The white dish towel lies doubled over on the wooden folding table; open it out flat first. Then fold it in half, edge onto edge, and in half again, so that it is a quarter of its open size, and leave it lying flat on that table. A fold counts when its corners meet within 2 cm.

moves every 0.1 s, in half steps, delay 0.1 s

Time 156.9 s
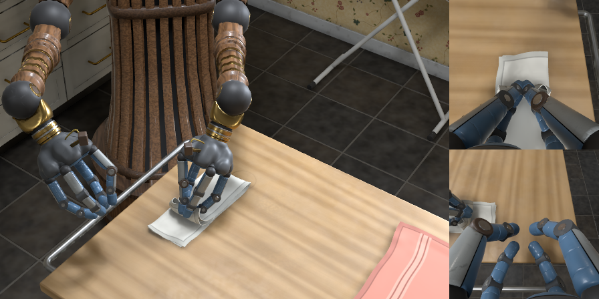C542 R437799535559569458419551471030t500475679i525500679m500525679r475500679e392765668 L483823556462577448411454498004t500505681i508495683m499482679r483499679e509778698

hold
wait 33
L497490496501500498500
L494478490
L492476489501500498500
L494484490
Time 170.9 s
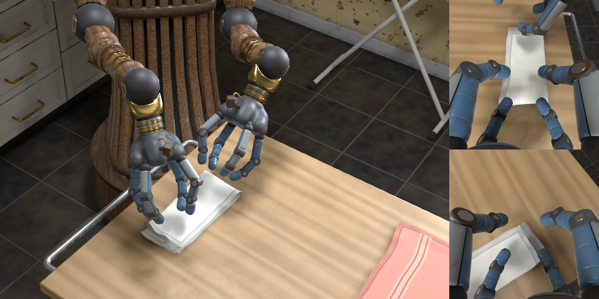C542 R476808540522580445414542527080t500451679i550500679m500550679r450500679e418770673 L502812581456567440415447503070t500545679i544500679m500456679r455500679e515799721

R532524513503520502500 L493522496
R516516509 L493520496
R503514506500502500500 L493518496
R500514504 L492518493
R499514502 L492520493
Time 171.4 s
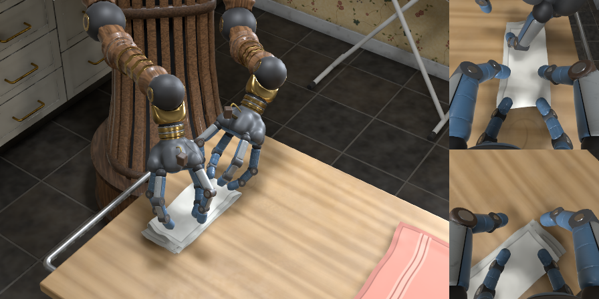C542 R482814541514582445417541539080t500451679i549500679m500550679r450500679e426768674 L501819579456567440415447503070t500545679i544500679m500456679r455500679e515799721

R499512502 L494520494
R498514503 L496514495
R498518503 Lm499496500
R499520502 L497506501m498494501r496499502
R500518500
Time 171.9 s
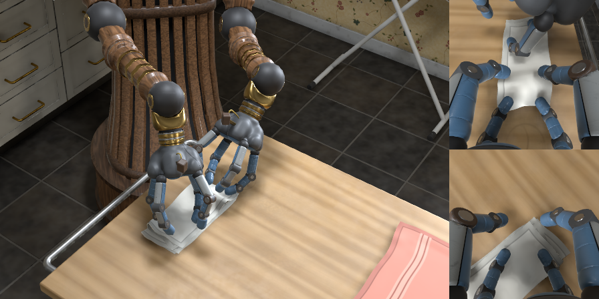C542 R482819541514582445417541539080t500451679i549500679m500550679r450500679e426769675 L500821577456567440415447503066t500545679i544500679m501460677r458501678e515798720

R497510498 Lm498493502r495499502
R494500494 Lm498492503r494499502
R492500493r500501500 Lm497491503r493498502
R492500493 Lm497491503
R492500493 Lm497490503r492498503
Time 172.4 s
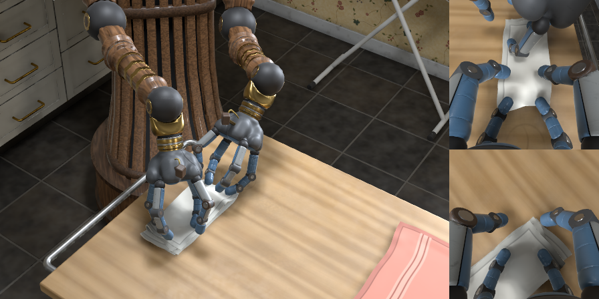C542 R481821540514582445417541539079t500451679i549500679m500550678r450499679e426768674 L500821577456567440415447503067t500545679i544500679m501458678r458500678e515798720

R492498493
Rm500500501 Lm497490503r492499503
Lm497489503
Lr492498502
Lm497488503r491498502
Rr500501501
Rm501501500 Lm497488503
Lm498487503r491499502
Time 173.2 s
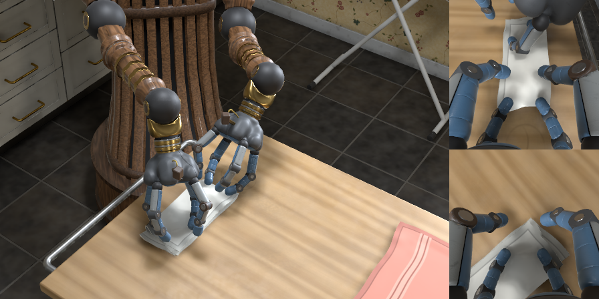C542 R479821539514582445417541539079t500451679i549500679m500549679r450500679e426767673 L500821577456567440415447504068t500545679i544500679m500457678r456500679e515798720

hold
R497500498m500501500 Lm498487503
R494500494r499501500 Lm498486503r491499502
R494500494
R496500495m500502501
R497500498 Lr491499502
Rm500502500 Lm498486503
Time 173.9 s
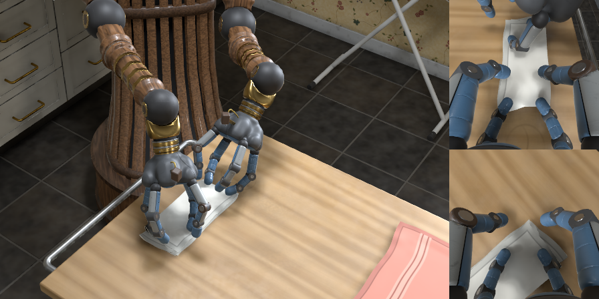C542 R479821537514582445417541539079t500451679i549500679m500549679r450500679e426765672 L500821577456567440415447504069t500545679i544500679m500456678r456500679e515798720

Rr500501499 Lr490499502
Rr501501499 Lm498485504
hold
L498502503502500501500
L497494505r491499503
Rm501502501 L499486506
Rr500501501 L501478507
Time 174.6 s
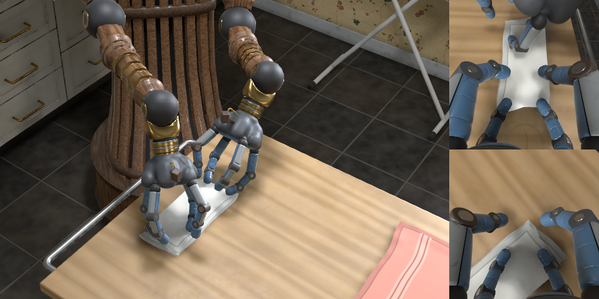C542 R478821537514582445417541539079t500451679i549500679m500550678r450500678e426765672 L499820577456567440415447503074t500545679i544500679m500452680r452499679e515798720

L502470508m498494500r498500500
L504466509m499499499r504501499
L505464507m501509498r507501498
L505466507m502511498r507501498
Rr499500500 L503478506m502510498
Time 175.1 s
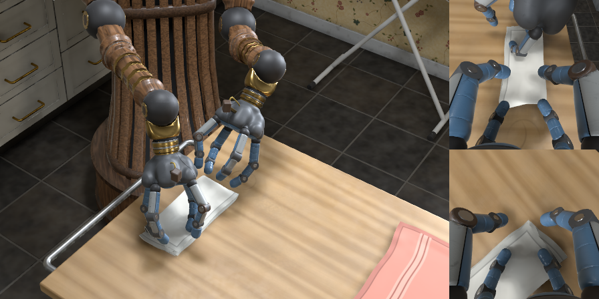C542 R478821537514582445417541539080t500451679i549500679m500550679r451501679e426765672 L500812579456567440415447503080t500545679i544500679m498445681r451500680e515798719

hold
Rm500502501
hold
Rr498500501
hold
Rm499502500 L497500501
Rr498500500
hold
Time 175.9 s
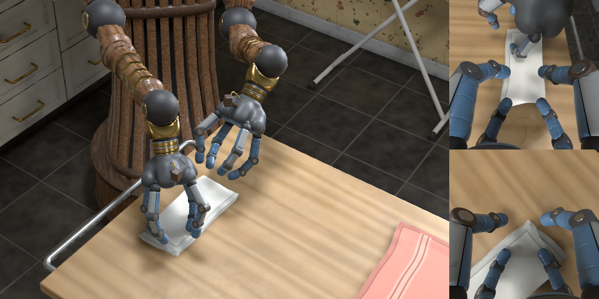C542 R478821537514582445417541539079t500451679i549500679m500550679r451500679e426765672 L501810579456567440415447503071t500545679i544500679m500455679r455500679e515797719

L499498502
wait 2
L514502524494500503500
L528506548489500508500
L535510556486500508500
L534508553486500508500
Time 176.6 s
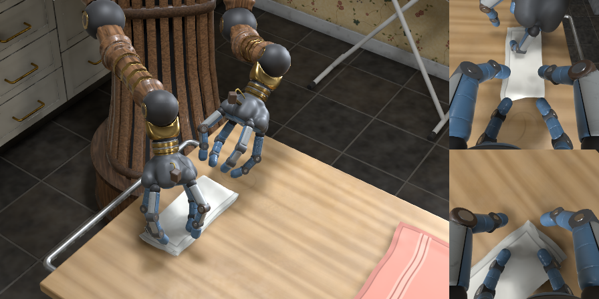C542 R478821537514582445417541539079t500451679i549500679m500549679r450500679e426765672 L504811584454563438417445505071t500545679i544500679m500455679r455500679e516801725

L534510553488500509500
Rm500502501 L534510553488500509500
L535508552485500510500
Rr498500501 L530508549486500508500
L518506530493500505500
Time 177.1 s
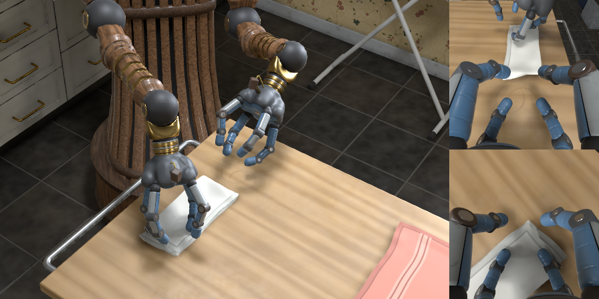C542 R478821537514582445417541539079t500451679i549500679m500550679r450500679e426765672 L513813598450551430422439512071t500545679i544500679m500455679r455500679e520810743

L506500510
hold
hold
R498482503t500502500i497500500m500498500r502500500 L489498491t500498500i497500500m500503500r503500500
R498466503t500508500i491500500m500491500r509500500 L479496484504500497500t500492500i491500500m500509500r509500500
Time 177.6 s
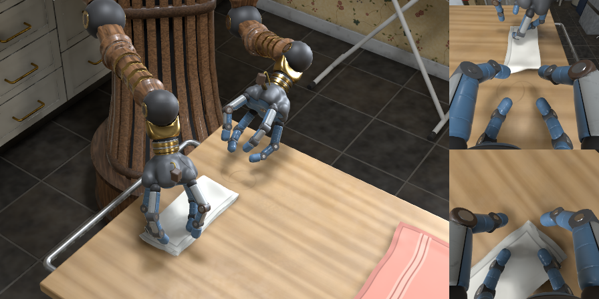C542 R478821537514582445417541539079t500451679i549500679m500550679r450500679e426765672 L516813602449547429423438514071t500545679i544500679m500455679r455500679e521811747

R496464503499496502500t500511501i488500500m500487500r513500500 L473496478506500497500t500488500i488500500m500512500r512500500
R492472507499488502500t500511501i488500500m500487500r513500500e484494491 L473496478505500496500t500488500i487500500m500513500r512500500
R490484510498482499500t500512500i487500500m500487500r513500500 L471498477505500496500t500488500i487500500m500513500r513500500
R486494513501478498500t500513500i487500500m500487500r513500500 L471496475506500497500t500488500i488500500m500512500r513500500
R487498511501474498500t500505498i494500498m500494498r506500498 L472496473507500495500t500492497i488500495m500512495r512500495
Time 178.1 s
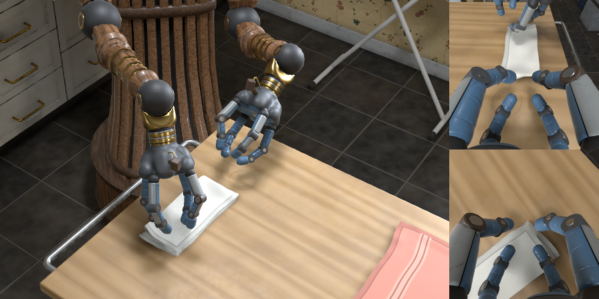C542 R478815538518582445414540532051t500465679i535500679m500535679r465500679e422767672 L509813596450552431421439512041t500530679i530500680m500469679r469500679e519809741

R487498511500474500500t500515493i480500490m500479490r521500490 L473498474506500494500t500499500i497500499m500503499r502500499
R486500513500474500500t500503500i496500500m500496500r504500500 L471498475506500494500t500498499i495500498m500505498r505500498
R486496513500474500500t500509496i487500494m500486494r514500494 L471496475507500495500t500486494i481500491m500519491r519500491
R489496512500474500500t500516491i477500486m500477486r523500486 L471496475507500495500t500500501i501500502m500499502r499500502
R489498512501474498500t500499501i501500501m500501501r499500501 L473498474505500496500t500498499i496500498m500504498r503500498
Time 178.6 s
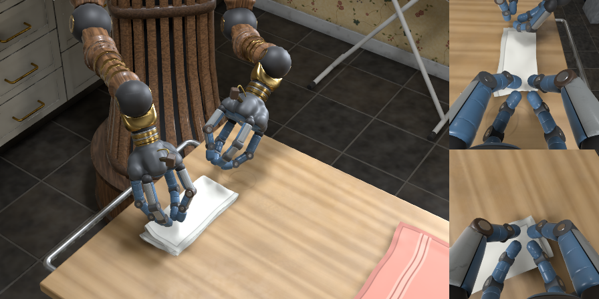C542 R475815541531582452409540510022t500478676i520500676m500519676r480500676e416770673 L501813588452559435419442508016t500519676i516500676m500484675r483500675e516805732

R487498511501474498500t500502500i495500499m500495498r505500498 L473498474505498496500t500506504i510500505m500491505r491500505
R489498512500474500500t500490506i514501508m500514508r486501508 L472496476506498494500
R488498514500476500500 L472496476506500494500t500503502
R489500512501476498500 L472498476506500497500i503500501
R490504510501480498500 L476502477504500497500
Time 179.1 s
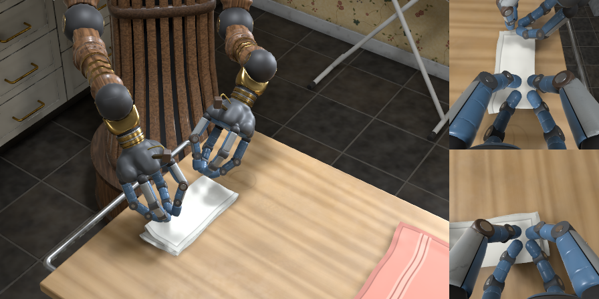C542 R472815544542582460409540487023t500478677i520500677m500520677r480500677e411769672 L494814580455564438416446505022t500521679i521500679m500479679r480500678e513800723

R490510510500486500500 L481508480504500497500
R491518511502492501500 L488512484
R492522510 L491514488
R493522508500500500500 L493514492
R496520507 L494512494
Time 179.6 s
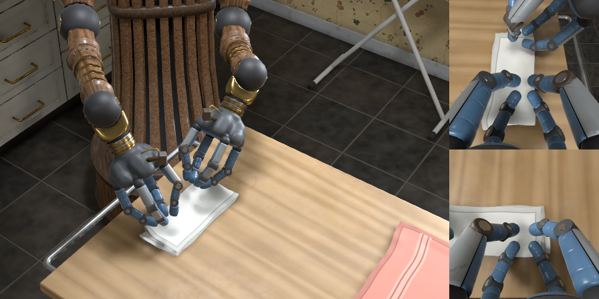C542 R469819546546582466411540477029t500476679i525500679m500525679r476500679e409769671 L489817574456567440415447503024t500522679i522500679m500479679r479500679e511796718

R498516503 L497512498
R501514503 L497512501
R501508503 L497508498
R501502503 L494504494
L495504493
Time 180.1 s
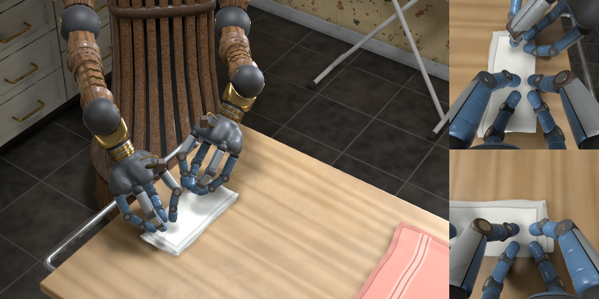C542 R469824547546582466411540477029t500476679i525500679m500525679r476500679e410770672 L487820573456567440415447503024t500522679i522500679m500479679r479500679e511796717

L495504493
L492504493
L492504493
L496508495
L499512497
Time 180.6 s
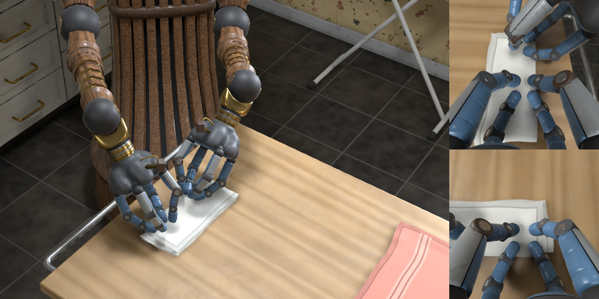C542 R469824547546582466411540477029t500476679i525500679m500524679r476500679e410770672 L485822570456567440415447503024t500522679i522500679m500479679r479500679e510795715

L498514499
Rm499501500 L498512499
L499508502
Lm499497501r498498501
hold
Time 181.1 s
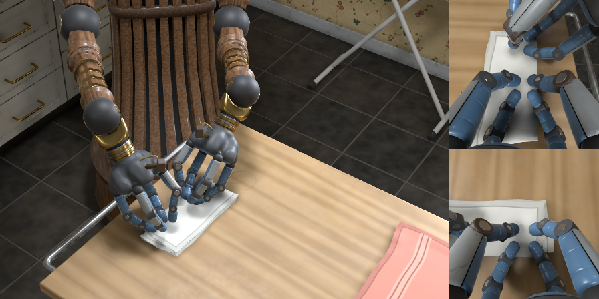C542 R469824547546582466411540477029t500476679i525500679m500525679r476500679e410770672 L485825569456567440415447503021t500522679i522500679m502481678r480502678e510794715

Lm498496501r497497501
Lm497495502r496497502
R498498499
R497498496 Lm497494502r495497502
R496498495 Lm497494502r495496502
R496498495
R494498494m500502501 Lm496494503
